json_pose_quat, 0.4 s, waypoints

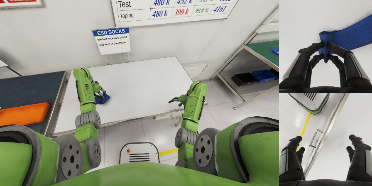R 416 -326 847, -3 17 -98, 79 61 9, 126, tips 18 -71 147, 18 71 147, -18 71 147, -18 -71 147. L 530 302 873, -5 -18 -98, 26 95 -19, 2, tips 18 9 147, 18 -9 148, -18 -9 148, -18 10 147. Base. Camera 104 -2 1548, 55 -2 -83, -3 -100 0
{"right": {"position": [0.416, -0.326, 0.847], "rotation": [0.050, -0.437, -0.895, -0.072], "gripper": 0.126, "thumb": [0.018, -0.071, 0.147], "index": [0.018, 0.071, 0.147], "middle": [-0.018, 0.071, 0.147], "ring": [-0.018, -0.071, 0.147]}, "left": {"position": [0.530, 0.302, 0.873], "rotation": [0.011, -0.135, -0.986, 0.095], "gripper": 0.002, "thumb": [0.018, 0.009, 0.147], "index": [0.018, -0.009, 0.148], "middle": [-0.018, -0.009, 0.148], "ring": [-0.018, 0.010, 0.147]}, "base": [0.000, 0.000, 0.000]}

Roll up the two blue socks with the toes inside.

{"right": {"position": [0.416, -0.325, 0.847], "index": [0.018, 0.072, 0.147], "middle": [-0.018, 0.072, 0.147]}, "left": {"position": [0.534, 0.342, 0.843], "rotation": [0.005, -0.043, -0.976, 0.212], "gripper": 0.000, "thumb": [0.018, -0.006, 0.140], "index": [0.018, 0.014, 0.136], "middle": [-0.018, 0.015, 0.135], "ring": [-0.018, -0.013, 0.136]}}
